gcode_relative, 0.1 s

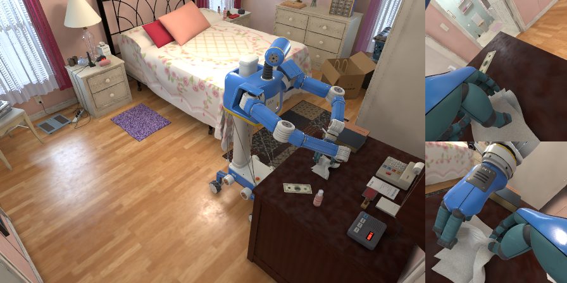R 630 -63 905, -24 0 -97, -2 100 1, 0, tips 14 41 122, 21 55 124, 4 57 124. L 547 -59 883, 1 0 -100, -7 100 0, 52, tips 15 -13 124, 21 -80 125, 4 -80 125. Base. Camera 1011 -1387 2121, -55 51 -66, 69 72 -2

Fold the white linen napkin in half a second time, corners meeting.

T2 G91 G1 X-0.2 Y1.8 Z-0.2 A0.0 B0.0 C0.0 S52.0
